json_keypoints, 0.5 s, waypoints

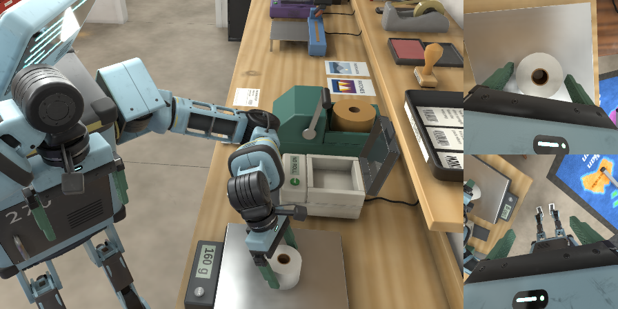R 365 12 1287, 0 0 -100, 0 -100 0, 110. L 486 348 996, 39 18 -91, 42 -91 0, 103. Camera 853 -75 1753, -62 48 -63, 62 79 -1
{"right": {"points": [365.2, 11.5, 1406.9, 365.2, 76.5, 1286.9, 365.3, -53.5, 1286.9]}, "left": {"points": [439.8, 327.2, 1105.0, 511.7, 292.6, 996.3, 460.3, 404.2, 996.2]}}

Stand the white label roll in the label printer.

{"left": {"points": [439.6, 327.9, 1104.8, 504.6, 308.7, 996.3, 467.4, 389.4, 996.1]}}
